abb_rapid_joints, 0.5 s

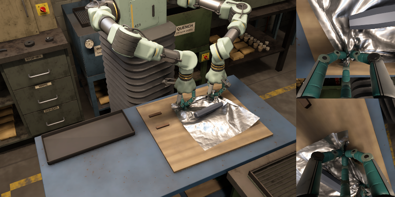R joints 98 12 -121 97 -105 71 133, 472 -33 24, 0 0 -100, -33 94 0, 6, tips 0 -16 144, 8 2 144, -8 3 144. L joints 83 29 -98 96 -126 94 -31, 503 123 25, 0 0 -100, 33 -94 0, 7, tips 0 18 144, 8 -2 144, -8 -3 145. Torso joints 380. Camera 1253 -711 921, -65 40 -64, 55 83 -4
T_ROB_R: MoveAbsJ [97.7,12.3,-120.6,96.9,-105.2,71.3,132.5], vmax, fine, tool0;
T_ROB_R: g_MoveTo 5.9;
T_ROB_R: Set_thumb [0.0,-16.5,143.9];
T_ROB_R: Set_index [7.7,2.4,144.2];
T_ROB_R: Set_middle [-7.9,2.6,144.0];
T_ROB_L: MoveAbsJ [83.3,28.8,-98.4,96.4,-125.8,94.4,-30.5], vmax, fine, tool0;
T_ROB_L: g_MoveTo 6.8;
T_ROB_L: Set_thumb [0.0,17.9,144.3];
T_ROB_L: Set_index [7.7,-1.8,143.7];
T_ROB_L: Set_middle [-7.8,-2.8,144.5];
Set_torso [379.8];

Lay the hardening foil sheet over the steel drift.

T_ROB_R: MoveAbsJ [97.6,12.3,-120.6,96.5,-104.9,71.3,132.0], vmax, fine, tool0;
T_ROB_R: g_MoveTo 12.9;
T_ROB_R: Set_thumb [0.0,-19.2,146.4];
T_ROB_R: Set_index [10.4,6.1,146.6];
T_ROB_R: Set_middle [-10.6,6.3,146.5];
T_ROB_L: MoveAbsJ [83.3,28.7,-98.4,96.0,-125.7,94.4,-30.8], vmax, fine, tool0;
T_ROB_L: g_MoveTo 13.0;
T_ROB_L: Set_thumb [0.0,19.8,146.8];
T_ROB_L: Set_index [9.9,-5.7,146.2];
T_ROB_L: Set_middle [-10.9,-6.1,146.9];
